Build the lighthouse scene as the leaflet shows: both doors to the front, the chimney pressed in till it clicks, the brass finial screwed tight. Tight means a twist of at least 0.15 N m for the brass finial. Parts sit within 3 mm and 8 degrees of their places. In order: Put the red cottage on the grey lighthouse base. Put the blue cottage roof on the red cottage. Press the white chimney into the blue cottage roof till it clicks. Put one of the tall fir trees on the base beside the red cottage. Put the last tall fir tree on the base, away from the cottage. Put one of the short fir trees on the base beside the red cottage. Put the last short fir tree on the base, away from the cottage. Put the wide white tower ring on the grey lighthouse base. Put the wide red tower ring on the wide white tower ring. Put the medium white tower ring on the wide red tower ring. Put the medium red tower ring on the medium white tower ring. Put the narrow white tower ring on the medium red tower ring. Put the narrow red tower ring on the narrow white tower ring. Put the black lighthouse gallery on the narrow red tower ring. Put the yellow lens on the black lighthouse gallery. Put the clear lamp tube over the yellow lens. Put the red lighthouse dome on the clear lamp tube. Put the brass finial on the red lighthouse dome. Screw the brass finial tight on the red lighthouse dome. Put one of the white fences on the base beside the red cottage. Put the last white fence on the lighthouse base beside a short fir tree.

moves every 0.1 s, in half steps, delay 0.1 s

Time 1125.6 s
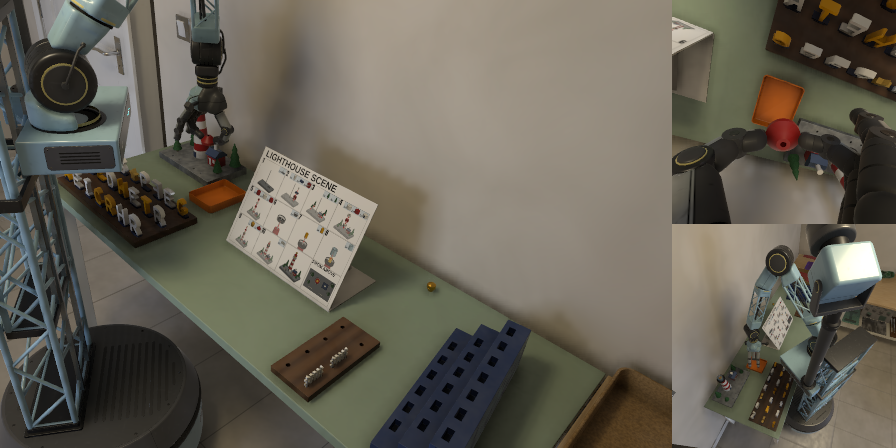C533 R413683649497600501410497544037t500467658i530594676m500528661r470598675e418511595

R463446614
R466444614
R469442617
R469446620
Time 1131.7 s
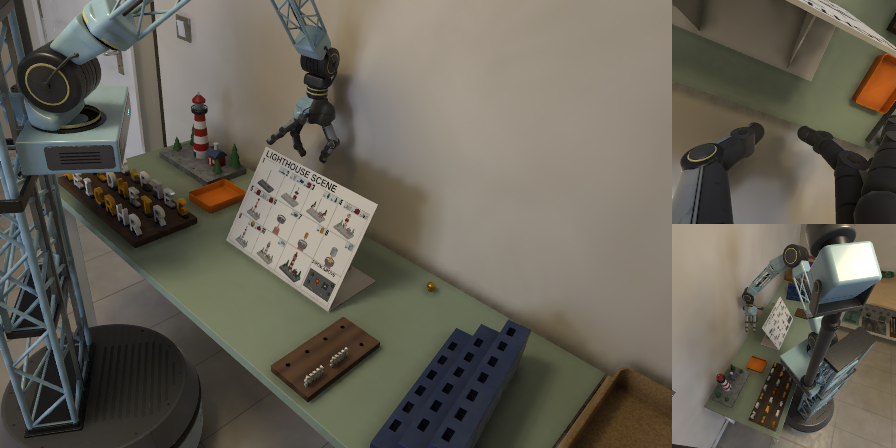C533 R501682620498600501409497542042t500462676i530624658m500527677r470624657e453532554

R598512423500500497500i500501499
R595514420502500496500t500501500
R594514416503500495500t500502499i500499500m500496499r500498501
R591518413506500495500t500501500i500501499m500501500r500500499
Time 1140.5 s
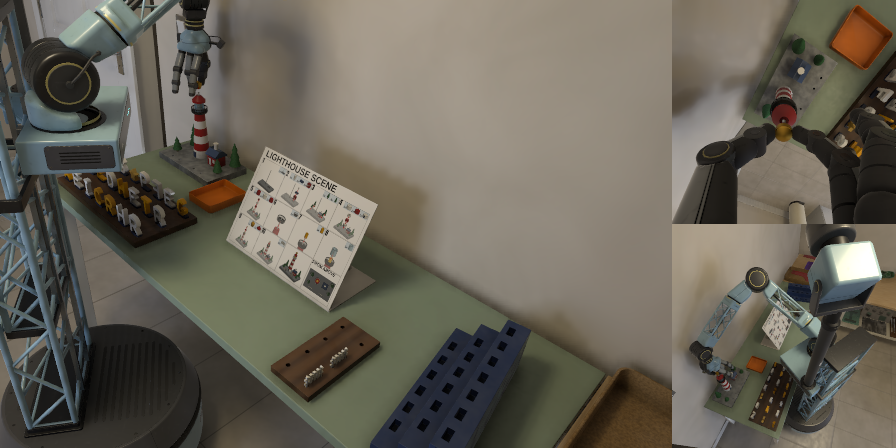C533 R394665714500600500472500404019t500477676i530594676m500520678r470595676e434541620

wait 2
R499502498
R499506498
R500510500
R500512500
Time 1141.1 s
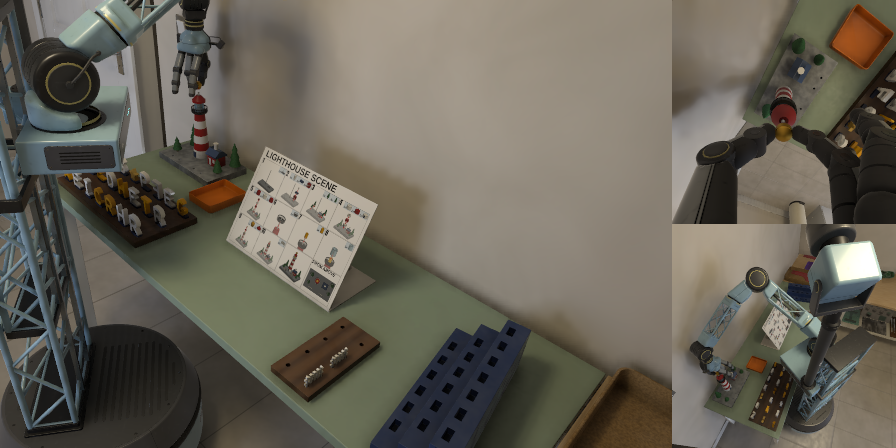C533 R394665714500600500472500404019t500477676i530594676m500520678r470595676e434542620

R500512500
R500510500
R500510500
R499510498
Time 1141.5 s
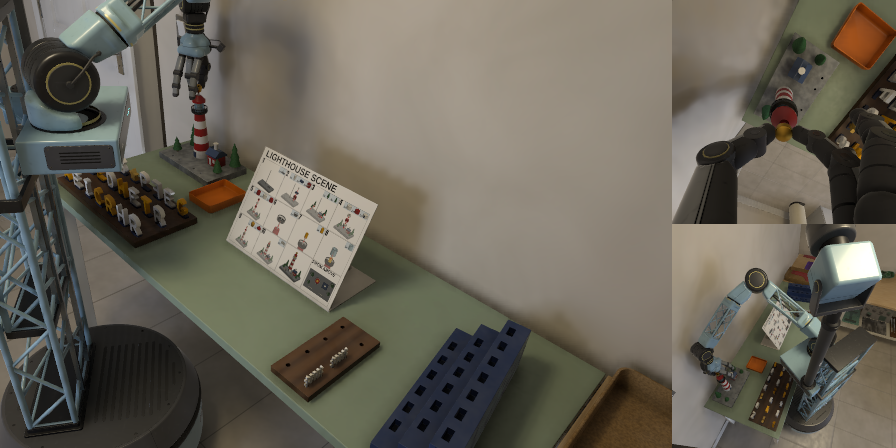C533 R394668714500600500472500404019t500477676i530594676m500520678r470595676e434543621

R499510498
hold
hold
R502500499500506500500
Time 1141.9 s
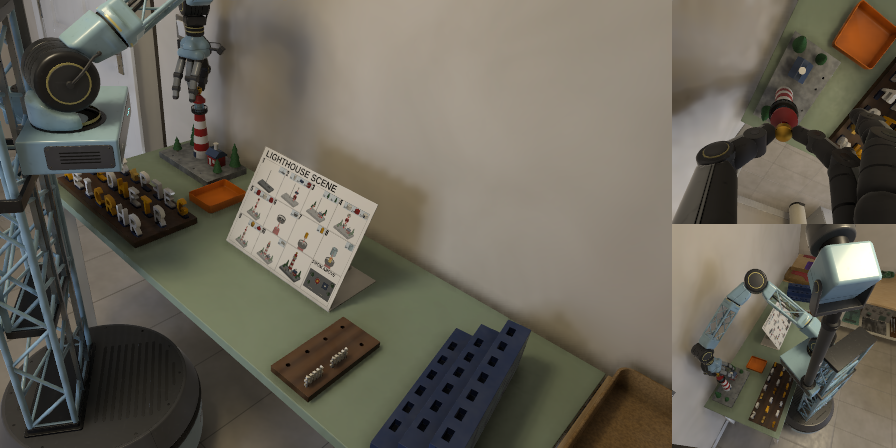C533 R394670714500600500472500404019t500477676i530594676m500520678r470595676e434543622

R500500500500538500500
R500502500500572500500t500508497m500488495
R500502500500590500500
R499500498500594500500m500488496
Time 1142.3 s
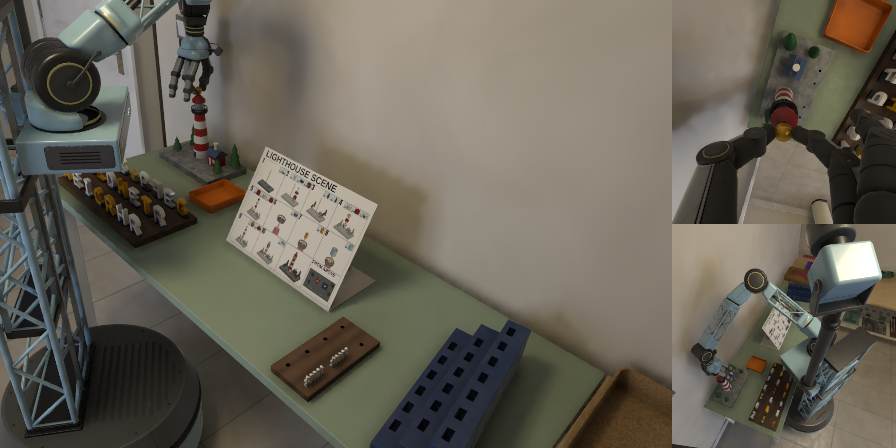C533 R394670714500600500441500419019t500478675i530594676m500519678r470595676e429539623

R499500498500594500500e464472507
R499500498500594500500
R500500497500594500500
R499502498500596500500
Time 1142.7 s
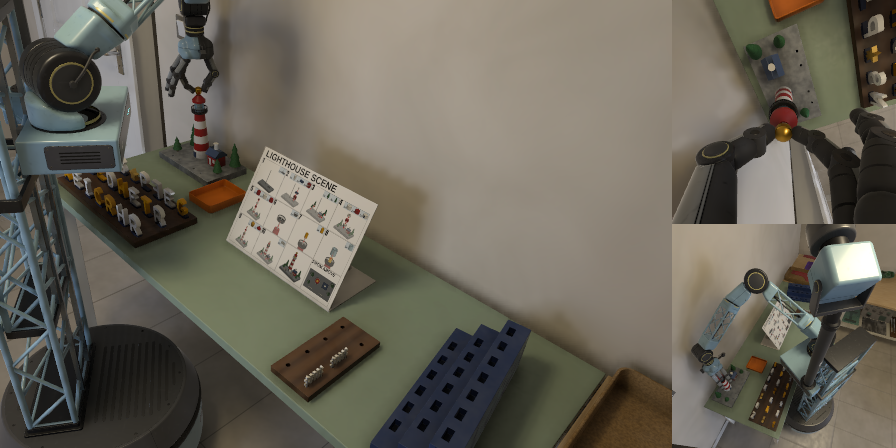C533 R393670714500600500403500476019t500477675i530594676m500519678r470595676e421532624

R499500498500598500500
R499502498500598500500
R499502498500598500500
R499502498500598500500
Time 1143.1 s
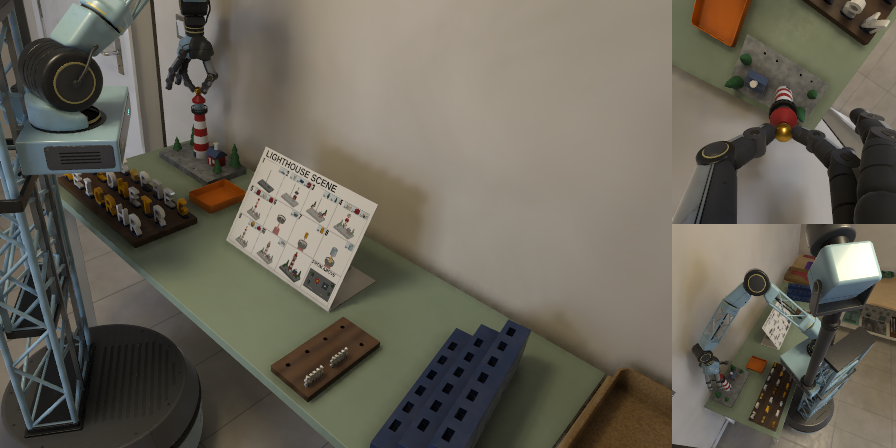C533 R393670714500600500411500546019t500477675i530594676m500519678r470595676e411527626

R499502498500598500500
R499502498500596500500
R499502498500568500500
R499502498500530500500
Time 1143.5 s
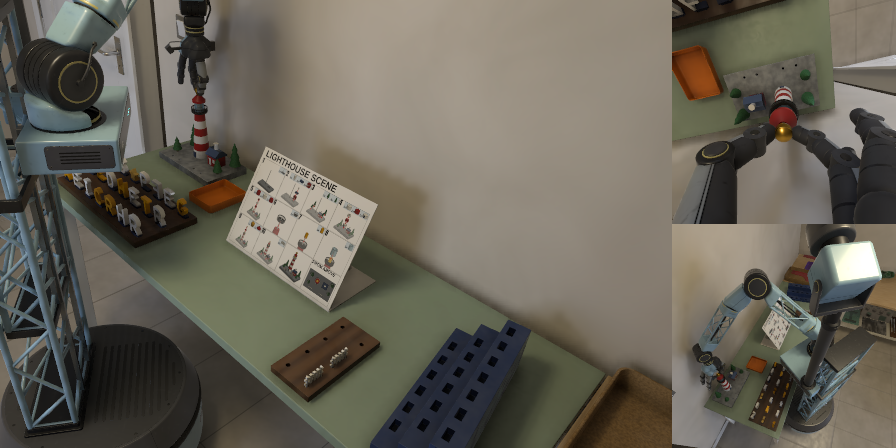C533 R393670715501600500462500592019t500477675i530594676m500519678r470595676e402523628

hold
hold
R500500500500500500500
hold
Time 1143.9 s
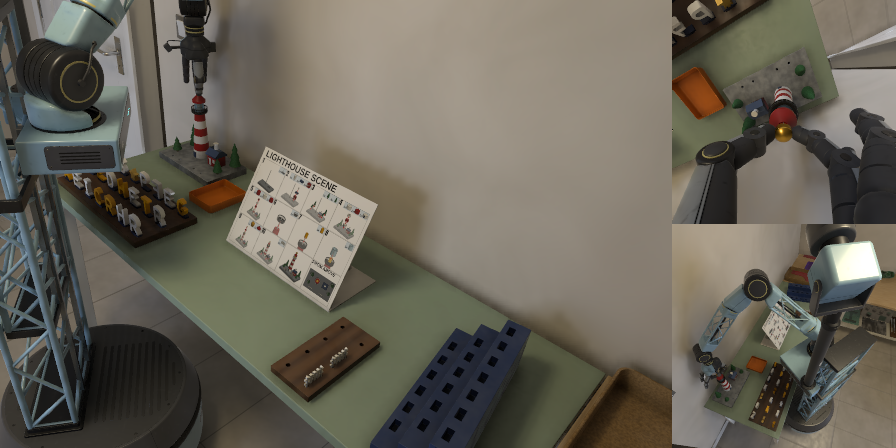C533 R393670715500600501469500595019t500477675i530594676m500519678r470595676e401523628

hold
hold
R500500500500500500500
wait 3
R499500498500496500500t500507498m500490497
R500502497498484501500t500503499m500496499
R500502497498452501500t500499500m500501500
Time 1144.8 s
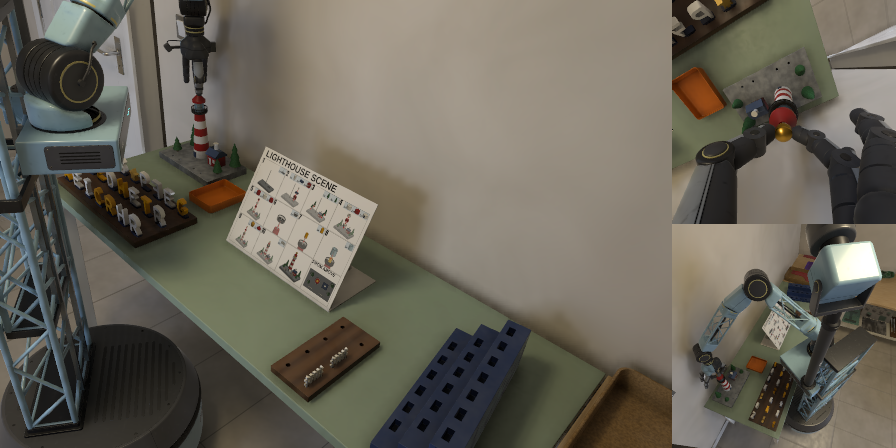C533 R393670715500600501466500594019t500477675i530594676m500519678r470595676e402523628

R500502497500420500500
R499502498500404500500t500499500
R499500498500402500500t500499500m500500499
R502500499500402500500t500497500m500501500
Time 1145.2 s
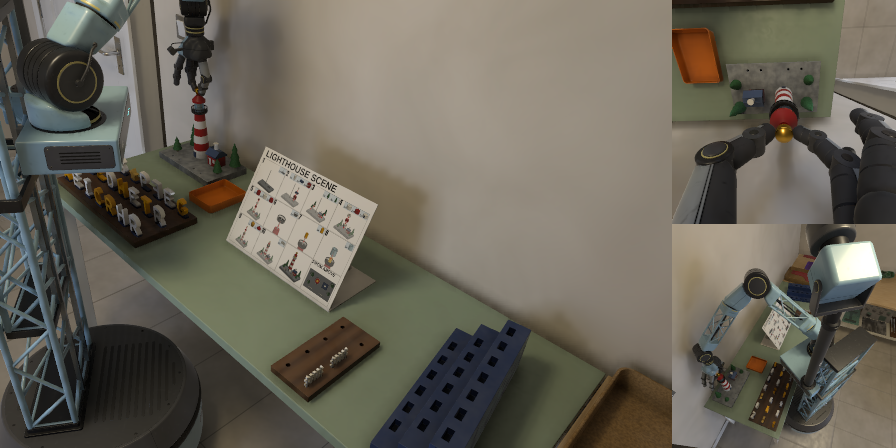C533 R393670714500600500421500561022t500476675i530594676m500522678r470595676e411527626

R502500499500402500500t500496500m500504500
R502500499500402500500
R500500500500404500500t500499500i500504498r500504498
R500500500500406500500i500515492r500516491
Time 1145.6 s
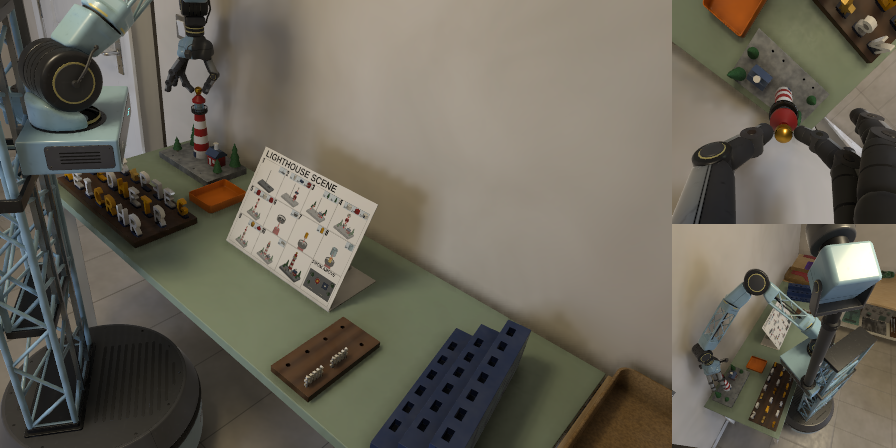C533 R393670714500600500400500493029t500472676i530594676m500525678r470595676e420532624

R500500500500406500500t500499500i500517491m500501500r500522487
R502500499500406500500i500520487r500519488e546532489
R500500497500406500500i500516488r500514489
R500500497500406500500i500512491r500509493
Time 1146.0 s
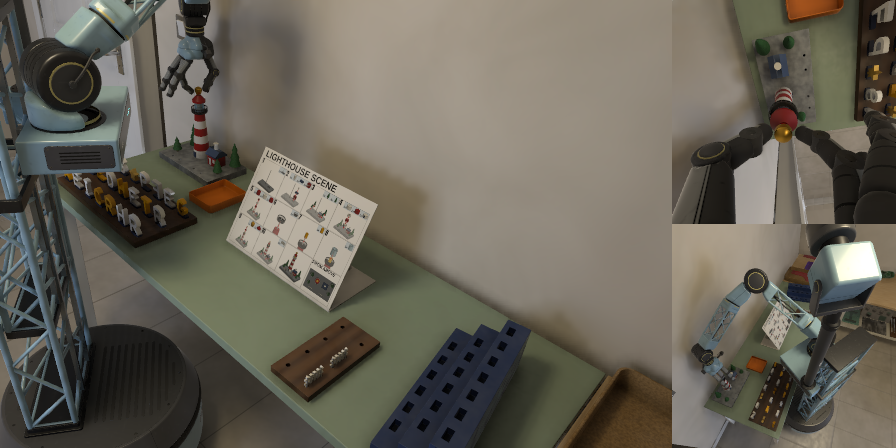C533 R394670714500600500428500431031t500472676i530614665m500526678r470616664e429539623

R499502498500406500500t500501500i500508494m500499500r500507494
R500502500500408500500t500504500m500495500
R501500502501410502500
R500500500501426502500t500504500m500495500e530532492
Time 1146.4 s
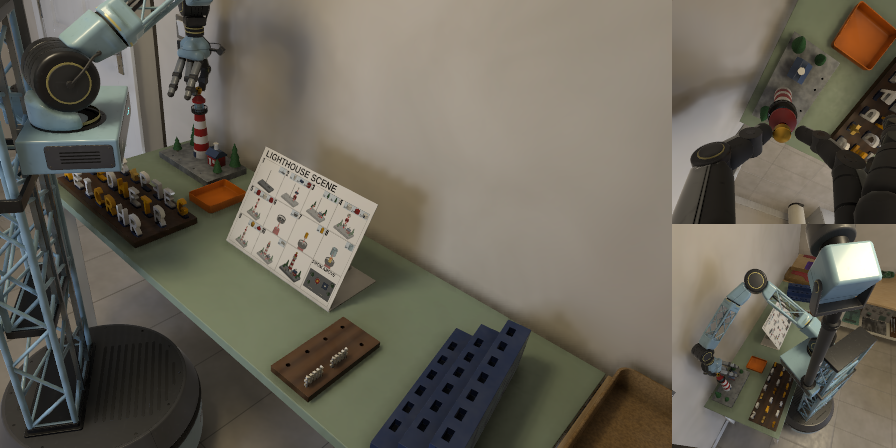C533 R394670714500600500488500401027t500473676i530625657m500523678r470622659e436545621

R500500500500460500500t500501500m500495500
R500500500500486500500t500499500m500495500
Rm500499500
R499500498t500503499i500499501m500495498r500503498
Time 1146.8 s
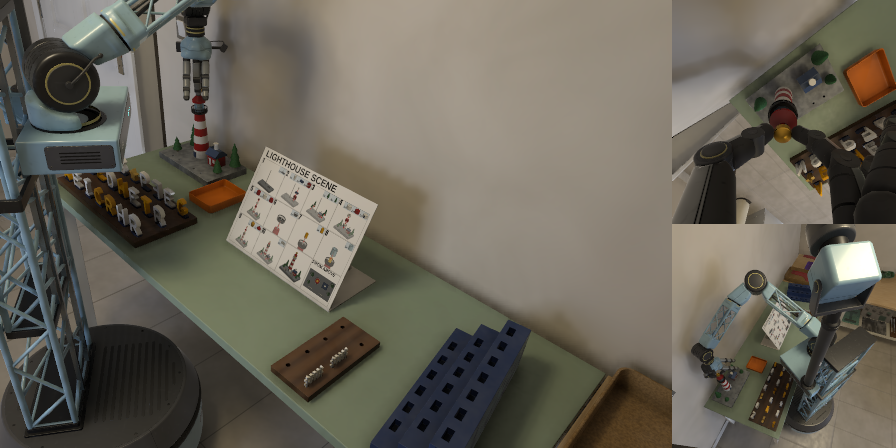C533 R394670714500600500516500401022t500474676i530625657m500520679r470621660e439548621

Rt500507498i500494505m500490496r500499500
Rt500510497i500493506m500487495r500494504
R500498500500518500500i500493506r500492506
R499498498500552500500i500492506m500487495r500492506
